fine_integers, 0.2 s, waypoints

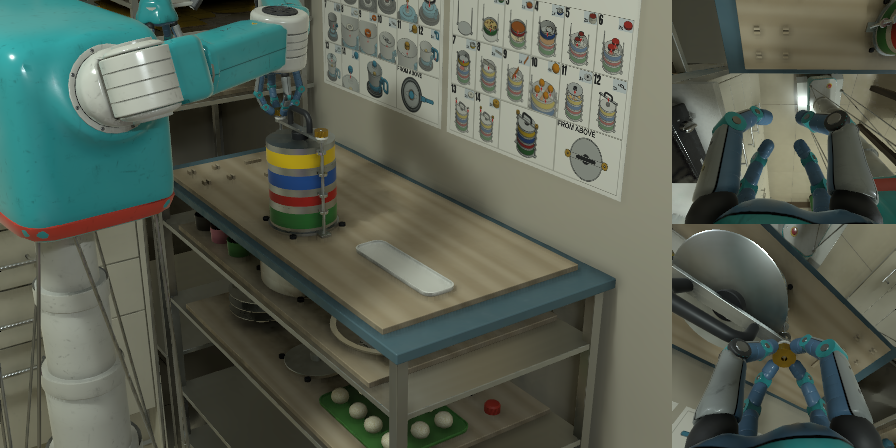R 490 80 228, 0 0 -100, 22 98 0, 22, tips 0 -18 123, 18 0 123, 0 18 122, -17 0 123. L 364 327 300, 1 0 -100, 65 -76 0, 38, tips 0 26 123, 26 0 123, 0 -26 123, -25 0 123. Base. Camera -493 -1446 750, 54 74 -39, 80 -60 -2
49030,7964,22822,3421,31177,-33,2179,0,-1762,12275,1812,0,12252,0,1757,12207,-1746,0,12253,36424,32689,30019,-29499,-10790,-96,3807,0,2582,12283,2560,0,12312,0,-2565,12342,-2543,0,12293,0,0,0

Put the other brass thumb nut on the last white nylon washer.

49018,8024,22624,3435,31192,-32,2620,0,-2062,12275,2112,0,12252,0,2057,12207,-2046,0,12253,36470,32712,29995,-29499,-10790,-88,3802,0,2503,12276,2485,0,12302,0,-2555,12346,-2494,0,12285,0,-1,-1
